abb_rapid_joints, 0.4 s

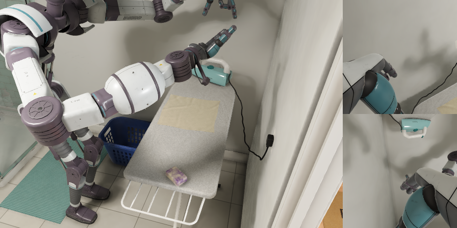R joints 92 47 -67 99 -14 19 -41, 832 -38 1374, 64 50 58, -22 85 -49, 119, tips 21 -14 152, 30 130 154, 6 130 154. L joints 93 45 -36 100 57 -105 33, 756 301 1338, 0 0 -100, -100 0 0, 85, tips 22 14 152, 21 -129 153, 8 -55 93. Torso joints 511. Camera 911 -1093 1755, -22 78 -59, 96 27 1
T_ROB_R: MoveAbsJ [91.7,47.4,-67.3,98.8,-13.6,18.8,-41.3], vmax, fine, tool0;
T_ROB_R: g_MoveTo 119.0;
T_ROB_R: Set_thumb [21.4,-13.6,151.9];
T_ROB_R: Set_index [29.9,129.6,153.6];
T_ROB_R: Set_middle [5.8,130.3,154.5];
T_ROB_L: MoveAbsJ [93.4,45.0,-36.3,99.5,57.4,-104.6,33.4], vmax, fine, tool0;
T_ROB_L: g_MoveTo 85.4;
T_ROB_L: Set_thumb [21.5,13.9,151.8];
T_ROB_L: Set_index [21.5,-129.3,152.6];
T_ROB_L: Set_middle [8.3,-54.5,92.9];
Set_torso [511.4];

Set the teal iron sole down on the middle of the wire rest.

T_ROB_R: MoveAbsJ [93.5,45.7,-70.4,98.9,10.7,-1.7,-23.8], vmax, fine, tool0;
T_ROB_R: Set_thumb [21.2,-13.5,151.9];
T_ROB_R: Set_index [30.0,129.5,153.6];
T_ROB_R: Set_middle [5.7,130.2,154.5];
T_ROB_L: MoveAbsJ [93.3,45.0,-36.3,99.5,57.4,-104.5,33.4], vmax, fine, tool0;
T_ROB_L: g_MoveTo 85.5;
T_ROB_L: Set_thumb [21.5,13.6,151.9];
T_ROB_L: Set_index [22.0,-129.5,152.6];
T_ROB_L: Set_middle [8.3,-54.2,92.8];
